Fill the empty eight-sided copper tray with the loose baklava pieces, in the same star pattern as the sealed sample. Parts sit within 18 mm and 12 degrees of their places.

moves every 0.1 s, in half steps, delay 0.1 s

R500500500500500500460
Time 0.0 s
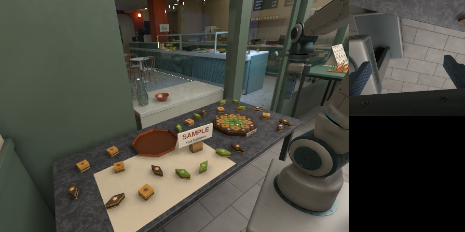C526 R617567420499600500561501580110e609487335

R484502509500502500460
R459508526500504500460
R436524527501504498464
R420546514500506500500
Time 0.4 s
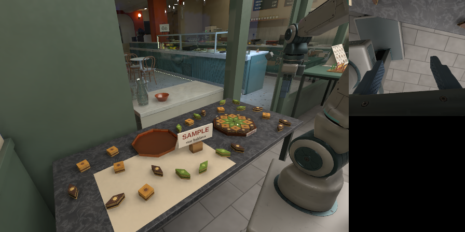C526 R611569423500600500562500578070e607487338

R414560500500506500500
R412566495500506500500
R414570491500508500500
R418572488502508501500
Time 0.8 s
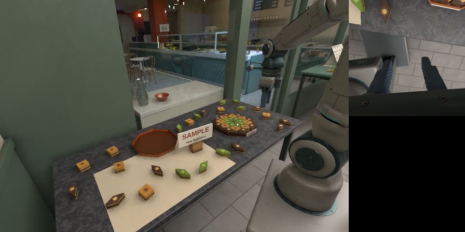C526 R593582423500600499566500575044e604486343

R420572485501506503500
R420572485501506503500
R422574486500506500500
R423576484500506500500
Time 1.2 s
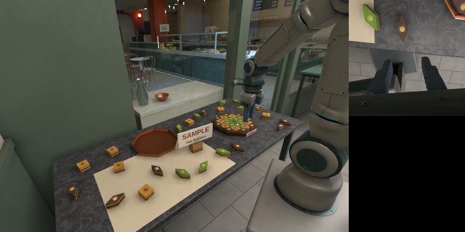C526 R576597420500600500570500572044e597486351

R425576483499506502500
R428578482501508503500
R431578482501508503500
R434576483500506500500
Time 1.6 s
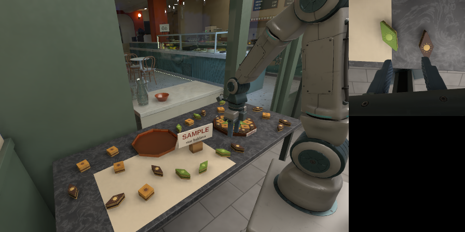C526 R560614417500600500573500568044e585488363

R450568487500504500500
R468556492501504503500
R485534494
R495514497
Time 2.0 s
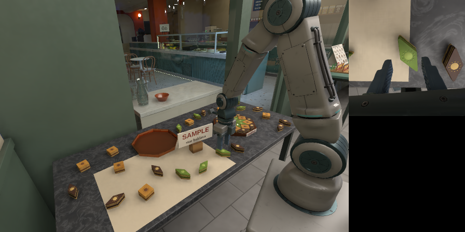C526 R551627414500600500576500565044e572493373

R498502499500500500500
hold
hold
R503502504
R507508508
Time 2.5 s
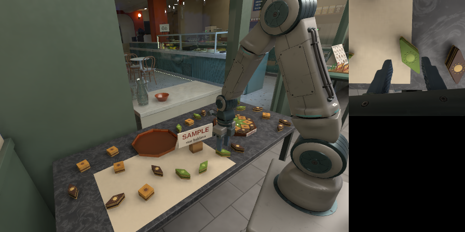C526 R551628414500600500576500565044e571494374

R507518508
R503526504
R500528500
R501522498
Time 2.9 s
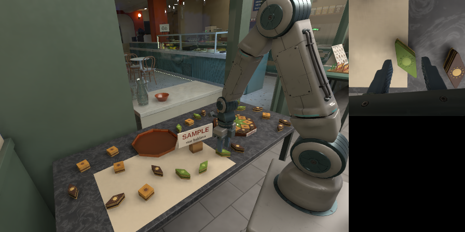C526 R552632415500600500576500565044e569496377

R502514501
hold
hold
R498500499500500500483
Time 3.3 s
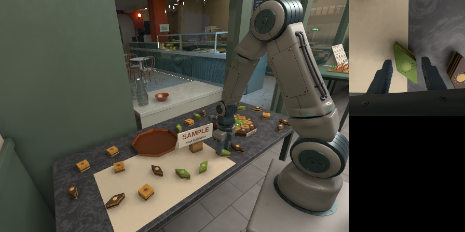C526 R552635415500600500576500565044e568498380

hold
R500500500
hold
hold
R500480500500500500496
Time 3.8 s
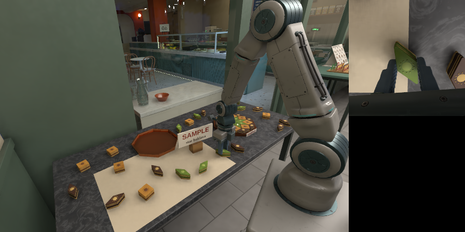C526 R552635415500600500576500565030e568498380

R500448500
R493422496
R479412493500502500500
R463410494
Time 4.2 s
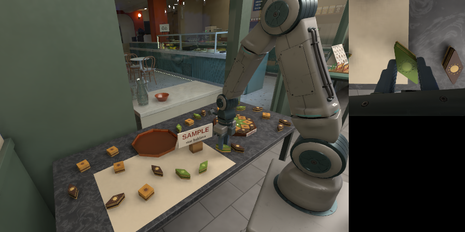C526 R551626415500600500576500565030e573493372

R449412498500502500500
R438418501500502500500
R427426507
R414440513500502500500
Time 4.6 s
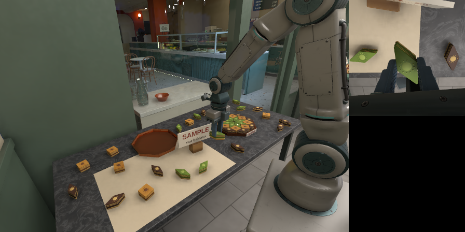C526 R541607414500600500577500564030e579489362

R407454519500504500500
R401470525
R399482528500502500500
R400494531500502500500
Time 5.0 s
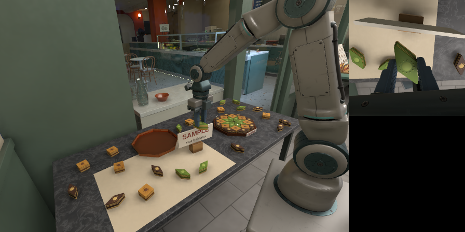C526 R522596418500600500578500562030e573491364

R401504534499502502500
R402512536499502502500
R403520539
R404528540502502501500
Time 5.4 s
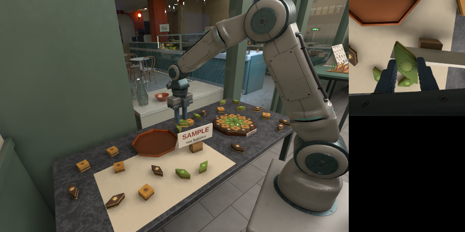C526 R500596426501600499579500561030e557499372

R408534542502504501500
R411538544
R415544546501502503500
R420550548501504503500
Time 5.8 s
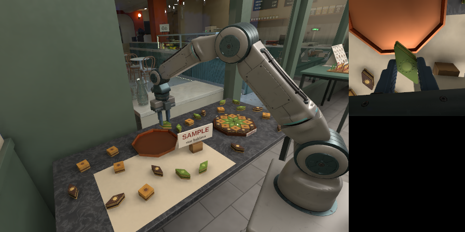C526 R480603435501600500580499560030e542512381

R424554550
R430556551
R440560550500502500500
R456554545
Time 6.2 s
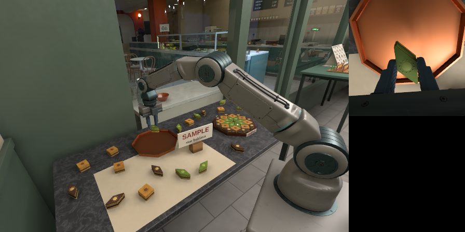C526 R464614445500600500581500559030e529533391

R471544537501502503500
R485526524
hold
R501502503
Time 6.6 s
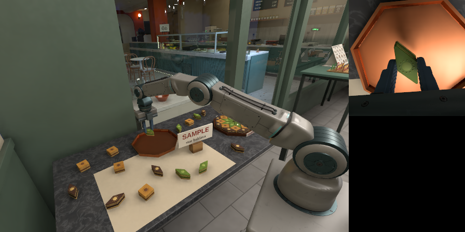C526 R457624452500600500582500557030e524550398

hold
hold
R499502502
R496506503
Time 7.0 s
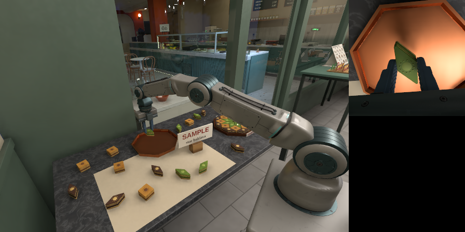C526 R457624453500600500582500557030e524550398

R496514503
R499520502
R500528500
R501534498
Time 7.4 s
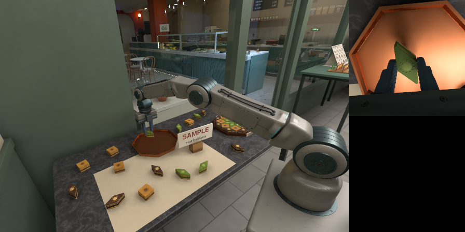C526 R456627453500600500582500557030e523552398

R500534500
R500524500
R500514500500502500500
hold
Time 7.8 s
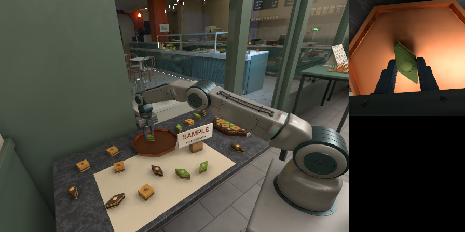C526 R456633453500600500582500557030e522555399

hold
hold
hold
R500500500500500500514
R500500500500500500505
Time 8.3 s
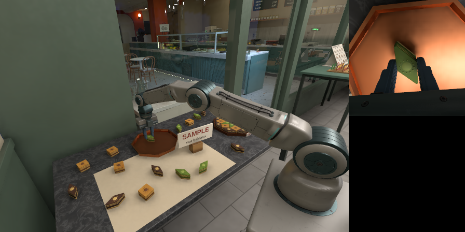C526 R456634453500600500582500557030e522555399

R500494500
R502476501
R502460492
R506456458
